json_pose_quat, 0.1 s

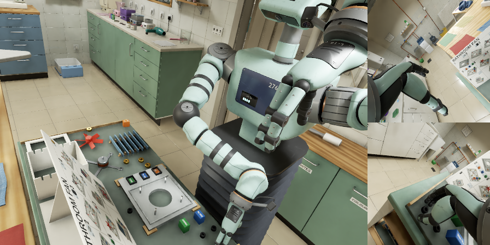R 353 180 874, 0 0 -100, 98 17 0, 30, tips 12 18 104, 18 60 105, 4 61 105. L 510 268 1368, 0 0 -100, -100 0 0, 81, tips 13 10 103, 18 -89 104, 3 -90 105. Base. Camera 797 367 1512, -62 -60 -51, -75 65 14
{"right": {"position": [0.353, 0.180, 0.874], "rotation": [0.001, 0.643, 0.766, 0.001], "gripper": 0.030, "thumb": [0.012, 0.018, 0.104], "index": [0.018, 0.060, 0.105], "middle": [0.004, 0.061, 0.105]}, "left": {"position": [0.510, 0.268, 1.368], "rotation": [0.001, -0.707, 0.707, -0.001], "gripper": 0.081, "thumb": [0.013, 0.010, 0.103], "index": [0.018, -0.089, 0.104], "middle": [0.003, -0.090, 0.105]}, "base": [0.000, 0.000, 0.000]}

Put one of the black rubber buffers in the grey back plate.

{"right": {"gripper": 0.023, "thumb": [0.012, 0.023, 0.104], "index": [0.018, 0.054, 0.105], "middle": [0.004, 0.056, 0.105]}, "left": {"position": [0.511, 0.268, 1.368]}}
